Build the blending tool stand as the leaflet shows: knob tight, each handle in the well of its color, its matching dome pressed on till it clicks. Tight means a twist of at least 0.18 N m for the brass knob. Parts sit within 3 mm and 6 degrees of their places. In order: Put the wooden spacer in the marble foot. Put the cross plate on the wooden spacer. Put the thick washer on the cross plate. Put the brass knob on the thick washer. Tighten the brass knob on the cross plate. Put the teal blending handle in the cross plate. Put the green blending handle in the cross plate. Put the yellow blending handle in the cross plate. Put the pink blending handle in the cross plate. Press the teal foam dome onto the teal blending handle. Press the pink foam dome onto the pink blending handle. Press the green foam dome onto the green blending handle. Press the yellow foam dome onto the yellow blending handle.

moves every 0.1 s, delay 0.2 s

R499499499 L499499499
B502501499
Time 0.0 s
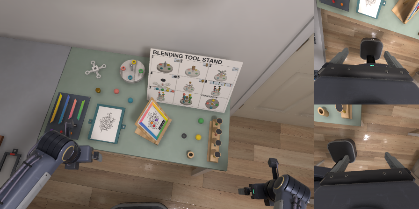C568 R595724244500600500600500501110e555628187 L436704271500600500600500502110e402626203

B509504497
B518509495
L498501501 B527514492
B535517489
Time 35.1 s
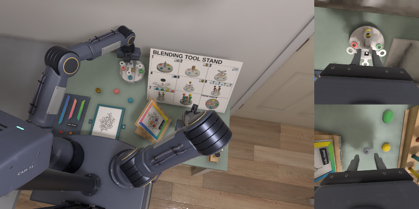C568 R537766310500600500597500475046e533637278 L468758403500600500599500483031e420667349

L500502499
L499503499
L499503499
L499504499
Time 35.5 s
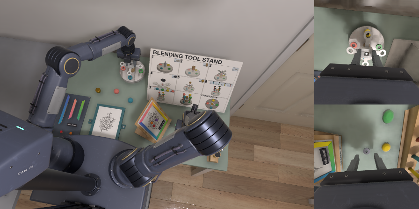C568 R537766310500600500597500475046e533637278 L468759403500600500599500483031e420668350

L499503499
L499503500
L499502499
L499502499
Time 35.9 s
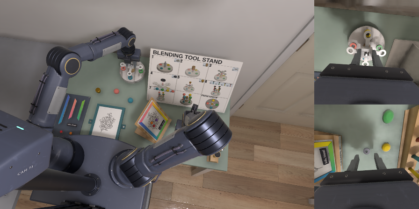C568 R537766310500600500597500475046e533637278 L468761403500600500599500483031e420668350

L499501499
hold
hold
L499500499500500501515
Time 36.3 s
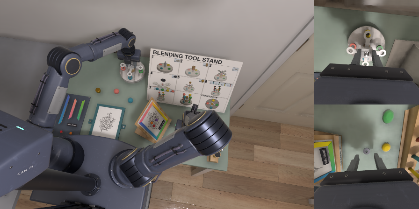C568 R537766310500600500597500475046e533637278 L468762403500600500599500483031e420669350

hold
hold
hold
hold
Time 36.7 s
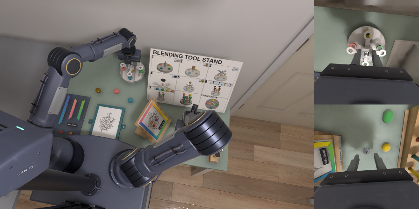C568 R538766310500600500597500475046e533637278 L468762403499600500599501483044e421669350

hold
hold
L498497500
L498494500
L498490499
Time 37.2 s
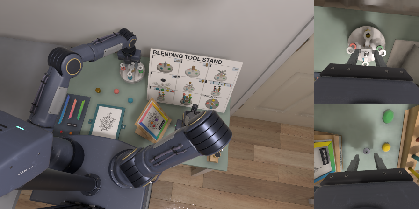C568 R537766310500600500597500475046e533637278 L468762403499600500599501483046e421669350

L499486499
L500483499
L500480499
L499480499
